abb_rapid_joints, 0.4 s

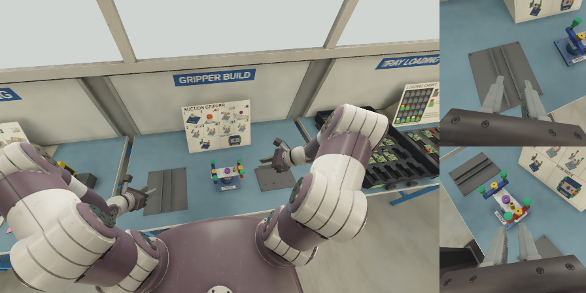R joints 41 9 54 96 60 50 27, 374 -264 247, 34 58 -74, 87 -50 1, 22. L joints 42 11 55 118 -66 -43 173, 341 255 200, 58 -31 -75, -48 -88 -1, 32. Torso joints 909. Base. Camera 15 -11 897, 60 -9 -80, -15 -99 0
T_ROB_R: MoveAbsJ [40.6,8.7,53.6,96.3,60.2,49.5,27.4], vmax, fine, tool0;
T_ROB_R: g_MoveTo 22.4;
T_ROB_L: MoveAbsJ [42.3,11.2,55.0,118.3,-65.9,-43.2,173.0], vmax, fine, tool0;
T_ROB_L: g_MoveTo 32.2;
Set_torso [909.0];
Set_base [0.0,0.0,0.0];

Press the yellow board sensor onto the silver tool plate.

T_ROB_R: MoveAbsJ [40.8,9.0,53.2,96.0,59.5,49.7,27.8], vmax, fine, tool0;
T_ROB_L: MoveAbsJ [42.3,11.2,55.1,118.4,-65.9,-43.2,173.0], vmax, fine, tool0;
Set_base [-0.1,0.0,0.0];
